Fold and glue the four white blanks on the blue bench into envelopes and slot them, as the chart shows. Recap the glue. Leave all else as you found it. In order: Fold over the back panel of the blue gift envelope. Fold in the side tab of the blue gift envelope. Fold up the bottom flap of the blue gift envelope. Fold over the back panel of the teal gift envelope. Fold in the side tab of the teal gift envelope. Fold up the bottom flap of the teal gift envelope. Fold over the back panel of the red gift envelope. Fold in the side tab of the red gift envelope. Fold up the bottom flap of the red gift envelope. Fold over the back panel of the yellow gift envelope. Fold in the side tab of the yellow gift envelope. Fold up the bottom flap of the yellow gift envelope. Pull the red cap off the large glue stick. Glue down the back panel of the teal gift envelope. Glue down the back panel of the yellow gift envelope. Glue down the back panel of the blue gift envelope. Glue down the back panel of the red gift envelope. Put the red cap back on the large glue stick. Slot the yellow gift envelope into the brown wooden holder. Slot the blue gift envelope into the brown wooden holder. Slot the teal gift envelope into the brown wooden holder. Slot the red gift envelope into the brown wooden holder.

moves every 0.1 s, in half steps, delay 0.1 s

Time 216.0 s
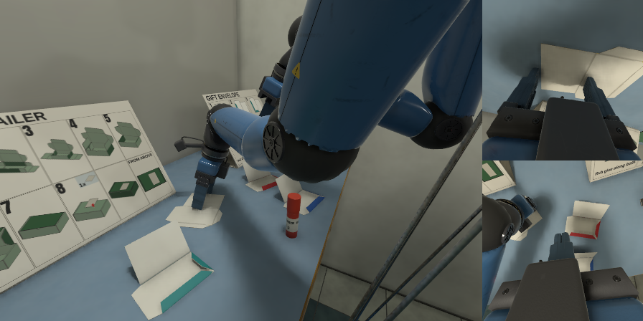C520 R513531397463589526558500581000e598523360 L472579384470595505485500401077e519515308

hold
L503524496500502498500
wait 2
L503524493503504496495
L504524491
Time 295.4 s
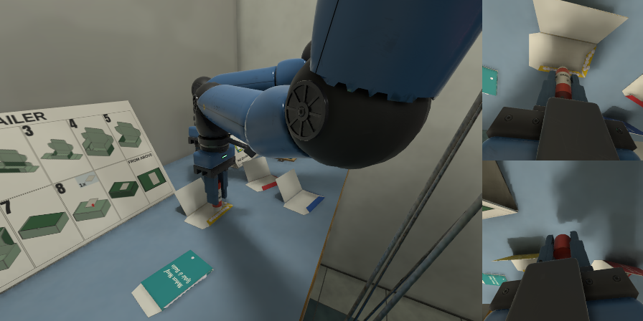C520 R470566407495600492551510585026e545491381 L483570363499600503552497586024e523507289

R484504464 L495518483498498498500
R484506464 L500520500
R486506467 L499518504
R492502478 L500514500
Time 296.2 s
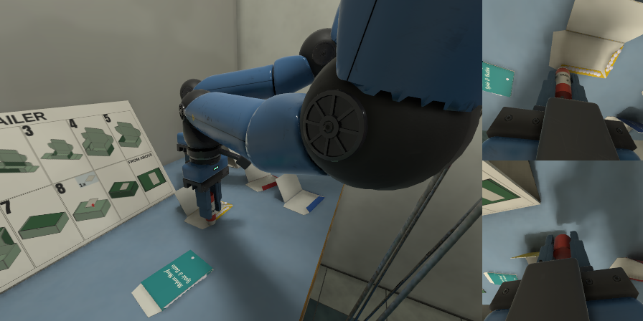C520 R466568397495600492551510585026e543490378 L482572358501600503551497586024e523507289

R500500502
R513496494
R540492483500502500500
R558490474
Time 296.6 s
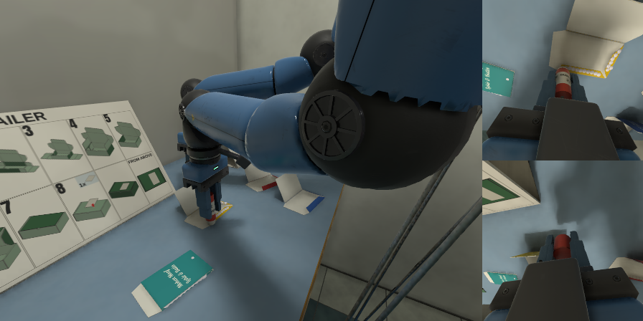C520 R468567396495600492551510585026e548494376 L482572358501600503551497586024e523507289

R556490474
R550492473498502498500
R548498471
R544502472
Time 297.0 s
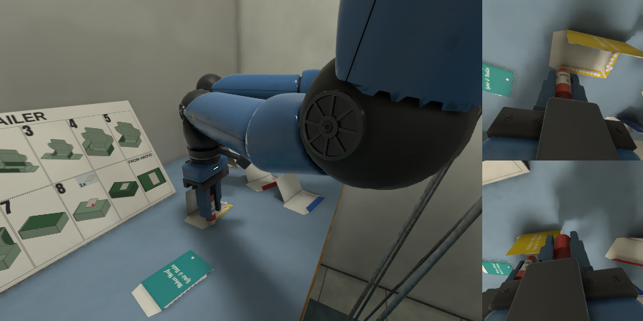C520 R480564390494599492553510584026e562501371 L482572358500600503551497586024e523507289

R537504477
R525504484 L502502498500502500500
R514506492 L503478496
R505504497 L505444495500502500500
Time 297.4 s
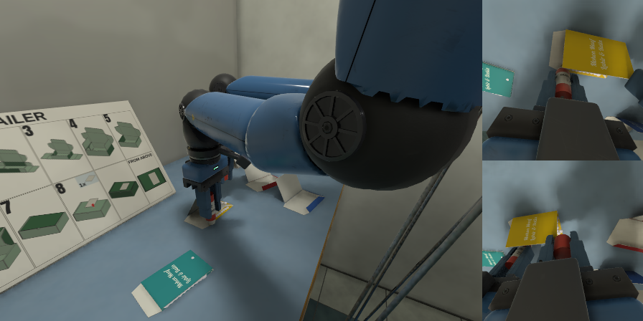C520 R488565385495599491553510584026e568504369 L482572358500600503551497586024e524507288

R505504497 L506416491
R511508494502500498500 L501416476
R516514489504500499500 L488434455
R517518487507500497500 L470462433
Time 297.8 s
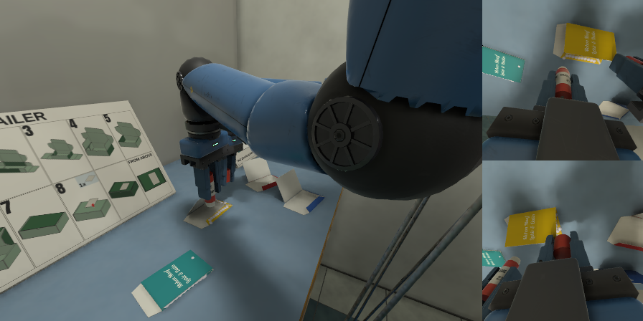C520 R489567384496600492553509585026e570505368 L482555354500600504552497585024e525507285

R514522488509500496500 L455484416
R510518492507500495500 L460496429
R505508497 L480500466498500500500
hold
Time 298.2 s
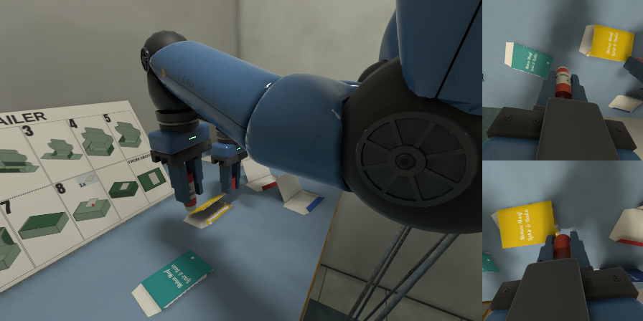C520 R492570382498600497553503585026e571505366 L475552340501600504552496585024e527508280

hold
hold
hold
hold
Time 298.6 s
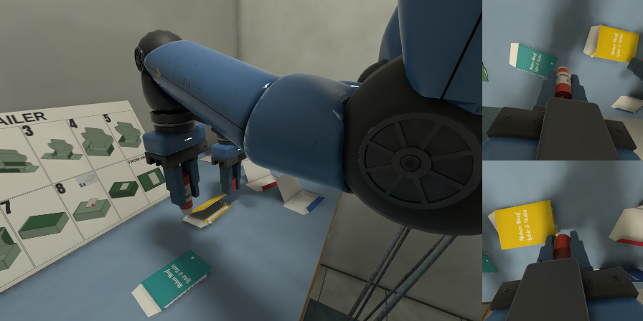C520 R492571382499600497553503585026e571505366 L474552339501600503552497585024e527508280

L498500498
hold
hold
hold
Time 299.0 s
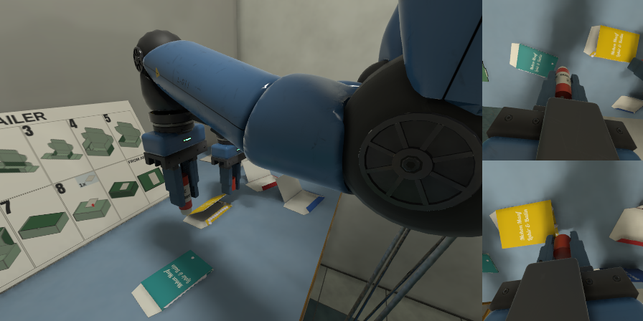C520 R492571382499600497553503585026e571505366 L474552339501600503552497585024e527508280

R504510499504500499500
R507522495507500497500
R505528495
R503528496
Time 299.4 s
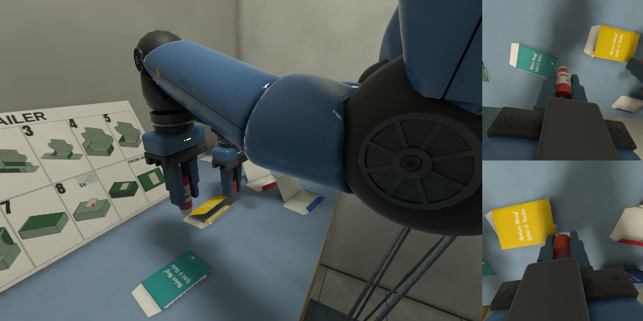C520 R493574382500600500553500585026e571505366 L474552339501600503552497585024e527508280

R500524498
R500520500
R500512500
R500504498
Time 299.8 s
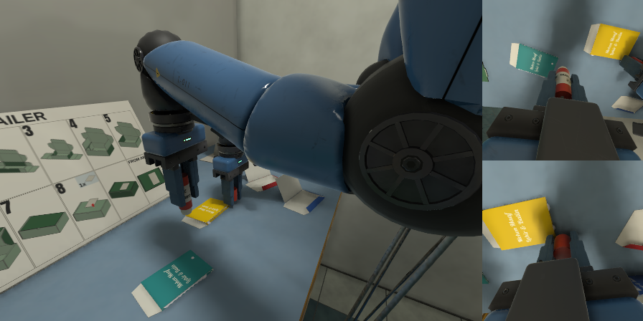C520 R493579381500600500553500585026e571505366 L474552339501600503552497585024e527508280

R500502498
hold
R502502500
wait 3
R502504500
hold
R502506500
hold
hold
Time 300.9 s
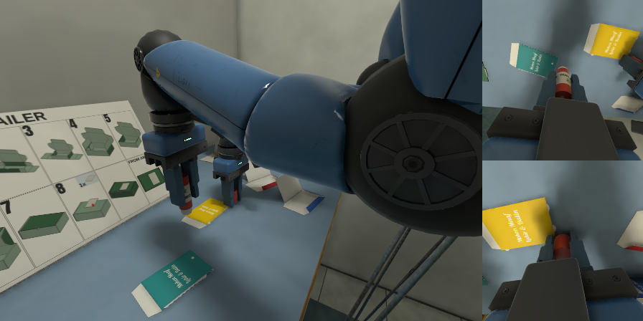C520 R493579381499600500553501585026e571505366 L474552339501600503552497585024e527508280

R502508500
R502506500
R502498500
R502486500
R500472502
R498466502
R500478500
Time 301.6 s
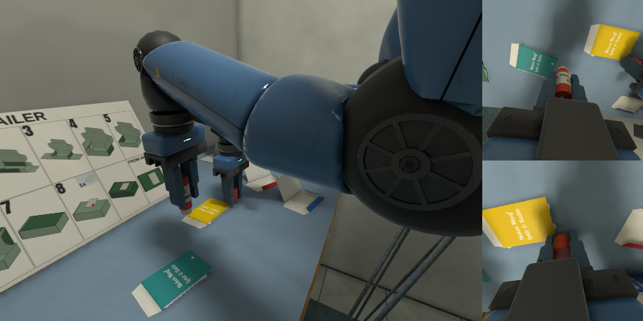C520 R493575381500600500553500585026e571505366 L474552339501600503552497585024e527508280

R500492500
hold
hold
R498470498
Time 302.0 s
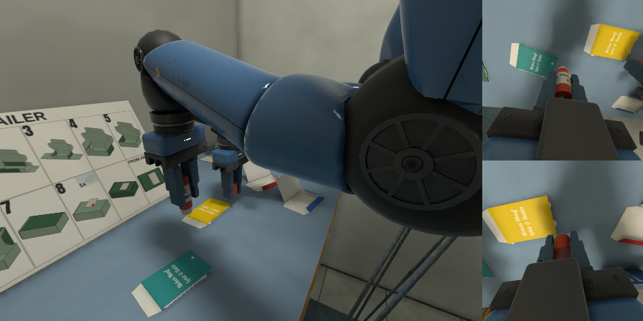C520 R493573381500600500553500585026e571505366 L474552339501600503552497585024e527508280

R498446502
R495460526
R491486547
R493498535
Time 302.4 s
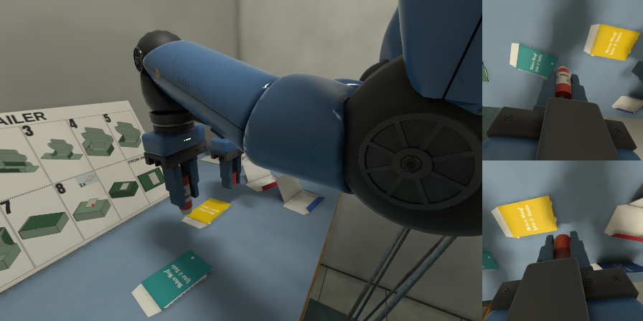C520 R492565385500600500553500585026e570504367 L474552339501600503552497585024e527508280

R497500514
hold
hold
hold
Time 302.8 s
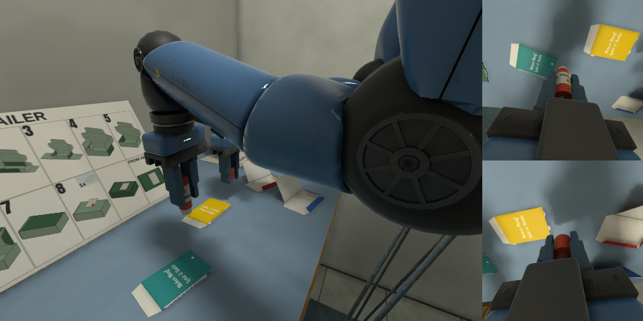C520 R491565388500600500553500585026e569504368 L474552339501600503552497585024e527508280

hold
L500500500 B498497498
B494489491
B488479482
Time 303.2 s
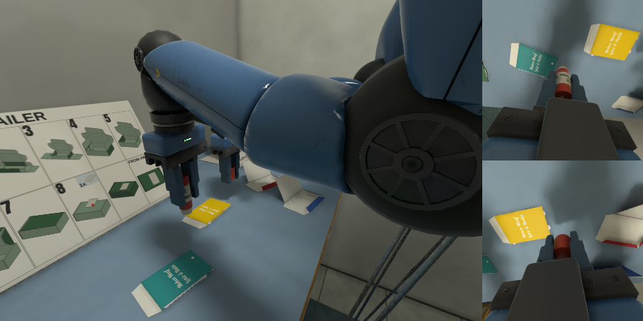C520 R492566389500600500553500585026e572504369 L475552340501600503553497585024e529508281

B483471475
B480466471
B479465470
B482470474
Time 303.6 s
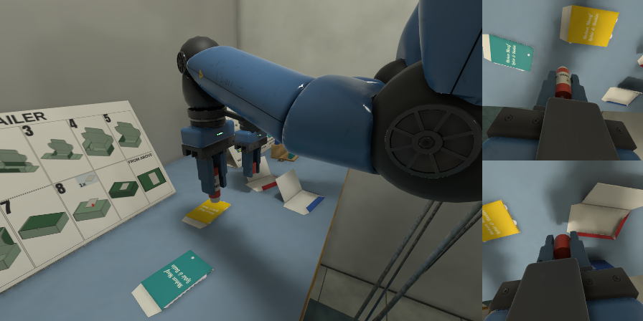C520 R510565400500600500559500581026e586504374 L489552352501600503558497581024e538508289

B487479481
B494490490
hold
R493502497
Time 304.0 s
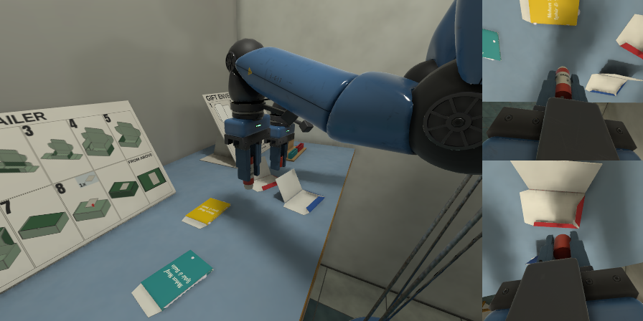C520 R528565409499600500564501577026e601504378 L504552362501600502563498578024e548508296

hold
hold
hold
hold
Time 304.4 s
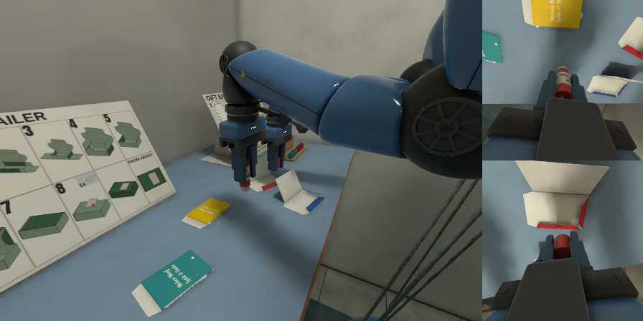C520 R526566408500600500564500577026e601504378 L502552362501600503563497578024e547508296

hold
hold
hold
R531490528495502503500 L544506514500502500500
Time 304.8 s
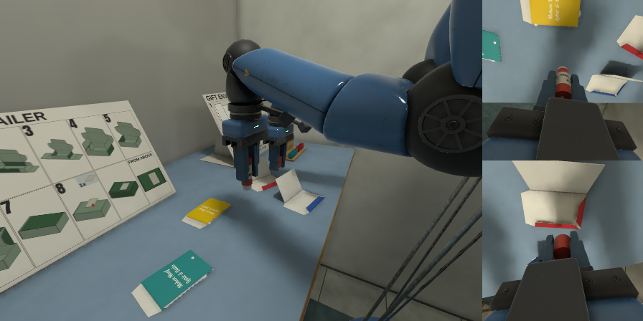C520 R526566408500600500564500577026e601504378 L503552362501600503563497578024e548508296

R564482559491504506500 L592512532
R580478572490506508500 L608514541500504502500
R574478569493506507500 L608514541
R543486541495504503500 L606514541502502498500
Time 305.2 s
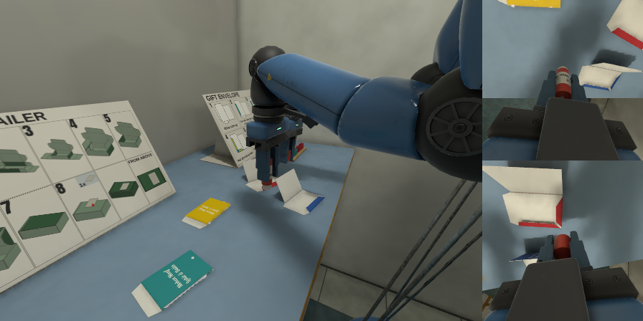C520 R539562420495600494566508575026e610506379 L521555369500600502564498576024e551508294

R512496512 L602514540502504498500
L601514537500504498500
L595512536
L563506524500502498500
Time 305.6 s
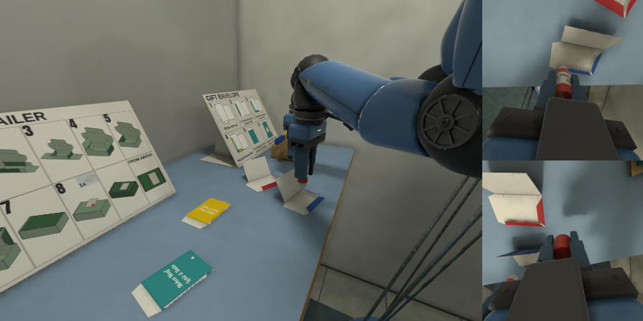C520 R543561424494600493567509574026e611506379 L543558377500600502566498575024e552508297

hold
hold
L498500500
L499504504
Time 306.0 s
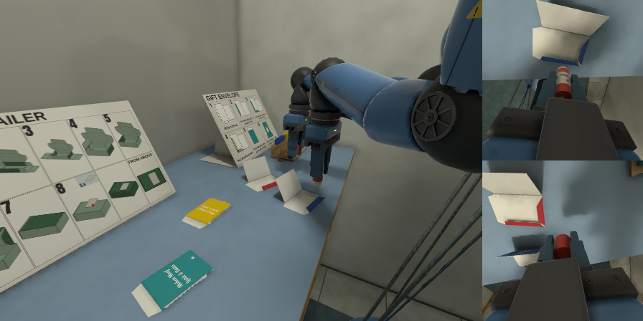C520 R543561424494600493567510574026e611506380 L549559379501600502567498575024e552508298

L499522526502500502500
L500540553501500506500
L500548565500500508500
L500544563502500509500
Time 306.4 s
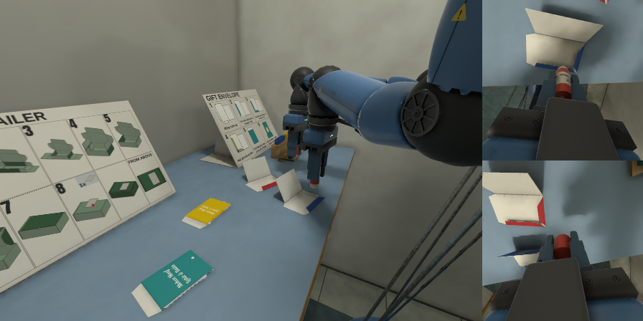C520 R543561424494600493567509574026e611506379 L548564385499600503567499575024e552507303

L499540538
L500534510
L501520496
L503510493
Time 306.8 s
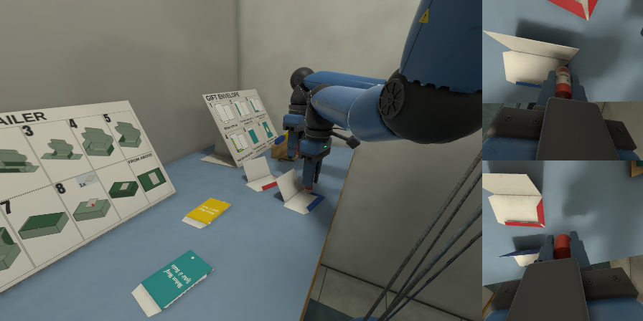C520 R543561424494600493567509574026e611506380 L548572394495600504567501575024e552506311

L509510487
L516510483
L518510479
L516510479
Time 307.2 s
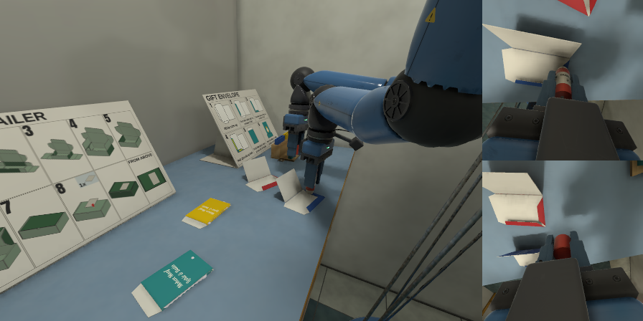C520 R543561424494600493567509574026e611506379 L550572392495600505567500575024e553506310

L516510479
L516510479
L514510482
L509508487
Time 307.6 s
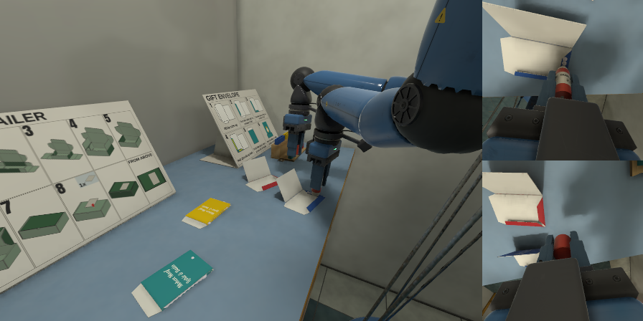C520 R543561424494600493567509574026e611506379 L554572389495600505567500575024e553507306

L504494491
L502480490
L503478482499500494500
L503490472498500487500
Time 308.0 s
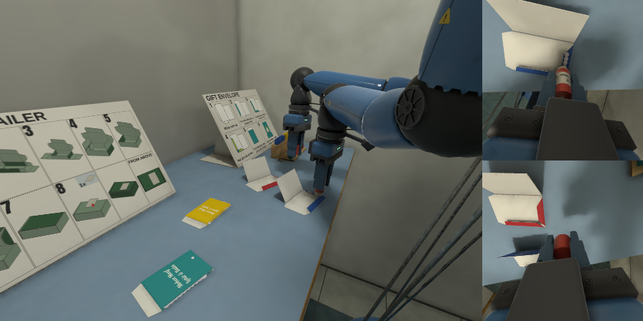C520 R543561424494600493567509574026e611506379 L554570387496600504567500575024e553507304

L502504478
L501508492
L502506500
hold
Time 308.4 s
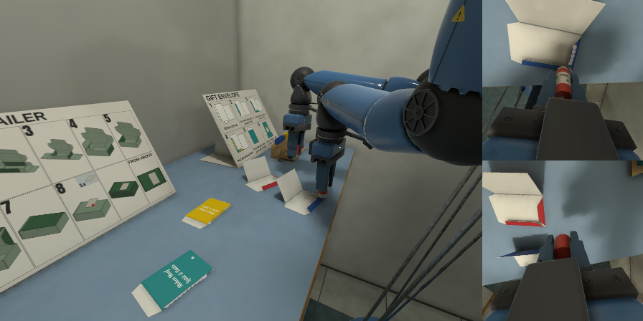C520 R543560424494600493567509574026e611506379 L555570383501600503566497575024e553508301

L500500500
hold
hold
L500504498
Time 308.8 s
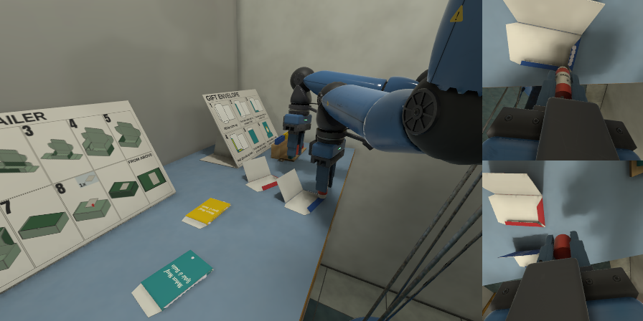C520 R543561424494600493567509574026e611506380 L555571384501600503567497575024e553508301

L500510498
L500514498
L498514500
L497510495500502498500
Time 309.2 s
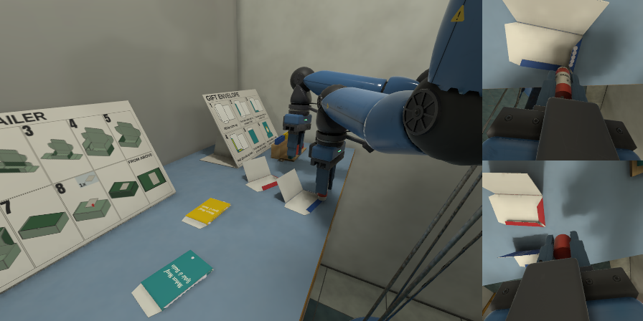C520 R543561424494600493567509574026e611506379 L555572383501600503567497575024e553508301

R498502498 L491510492
R495510493 L487510483498500500500
R492520486 L482510478
R491524482 L482510476
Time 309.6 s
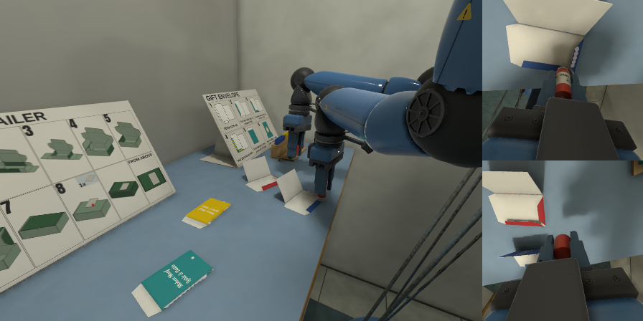C520 R543562423494600493567509574026e611506379 L553572382502600504567496574024e553508299

R491524482500500502500 L482510474
R491516482 L482512474
R489506482 L482512476
R487504481 L480512476
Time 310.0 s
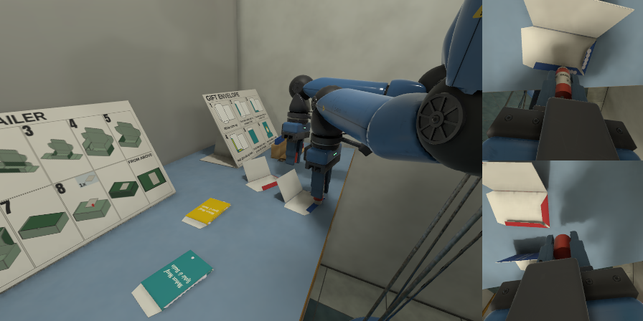C520 R541566419493599493567510574026e611507378 L550572378502600504567496574024e552508295

R487504481 L479512474
R488502479 L479512474
R488504479 L481512474
R487504481 L481512472
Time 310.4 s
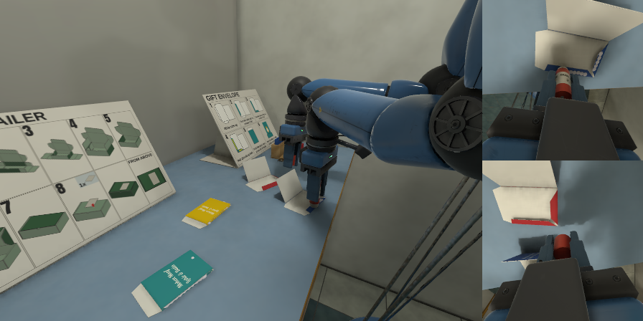C520 R538567414493600493567510574026e611507377 L546572374502600504567496574024e552508291

R487504481 L482510474
L489510482
hold
R500500500
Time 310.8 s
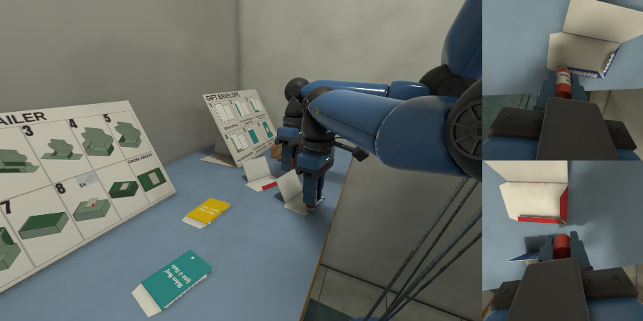C520 R536568411493600493567510574026e610507377 L543572370501600504567496574024e553508289

hold
hold
hold
R516494481
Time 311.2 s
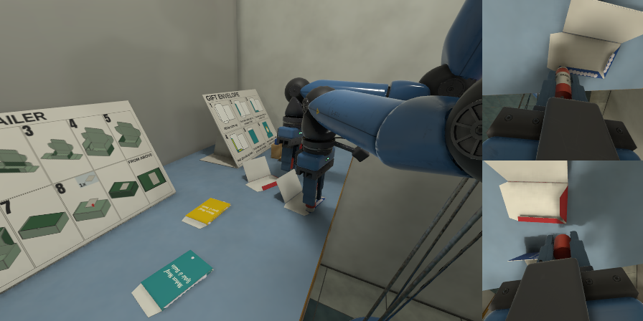C520 R536568411493599493567510574026e610507376 L543572370501600504567496574024e553508289

R536490460
R543488457
R542490463
R541492465
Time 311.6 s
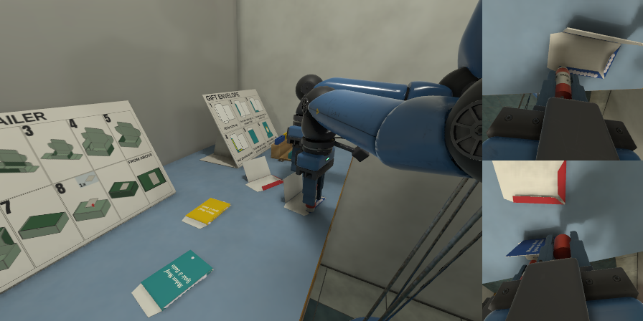C520 R545565403493599493567510574026e620508371 L543572370501600504567496574024e553508289

R542496463
R535500468 L499510496
R527502475 L499506496
R517502485 L500488492
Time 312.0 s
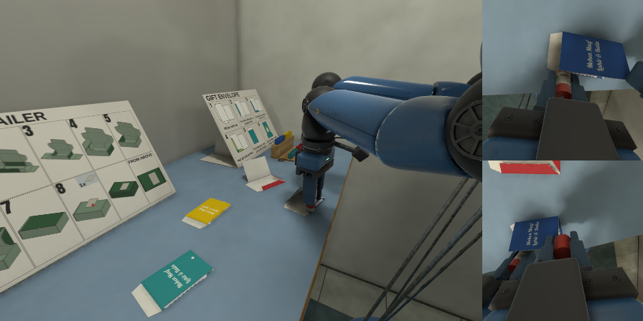C520 R553565396493599493567510574026e630508366 L543572370501600504567496574024e553509289

R508504491 L501462486498498500500
R503504494 L501430486
R505506495 L499414482
R510510492502500498500 L486426467
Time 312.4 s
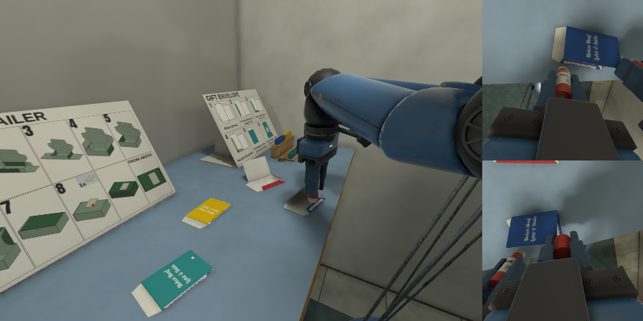C520 R554566394493599492567510574026e631508365 L543559367501600503566497575024e553508286

R515518487505500495500 L467446449
R517522485507500493500 L446470433
R514520488507500493500 L438490431
R507514493 L460498456
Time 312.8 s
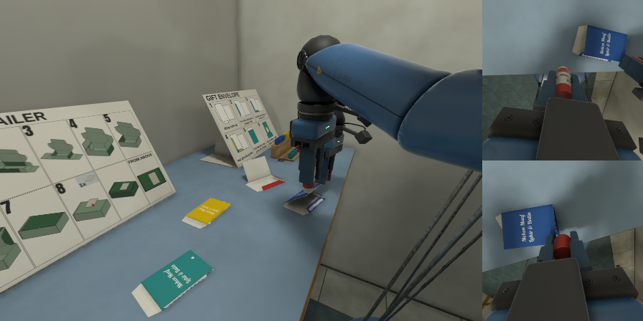C520 R557570391498600497567504574026e634508365 L533552354502600503566496575024e557508277

L487500485
hold
hold
hold
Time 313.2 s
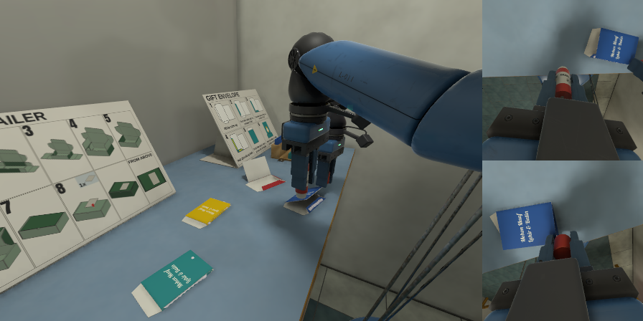C520 R558571391498600497567503574026e634508365 L531552352501600503566497575024e557507276

hold
hold
R502500500
R502500500 L502500502
